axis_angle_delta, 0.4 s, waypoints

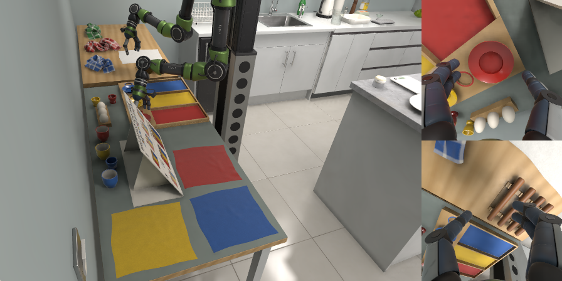R 402 -475 963, -1 0 -100, -71 -70 0, 70, tips 0 -44 146, 12 43 147, -12 43 147. L 415 136 873, 0 0 -100, 55 84 0, 110, tips 0 64 145, 12 -63 147, -12 -63 147. Base. Camera 504 1455 1685, -27 -76 -60, -96 28 8

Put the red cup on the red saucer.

right position: 0.0 0.0 0.0; gripper: 7.0; thumb: 0.0 0.0 0.0; index: 0.0 -0.1 0.0; middle: 0.0 0.0 0.0
left position: 7.2 1.5 4.1; rotation: 0.00 0.01 -1.00 4.8; gripper: 9.4; thumb: 0.0 -0.7 0.1; index: 0.0 0.6 0.0; middle: 0.0 0.8 0.0
base: 0.0 0.0 0.0
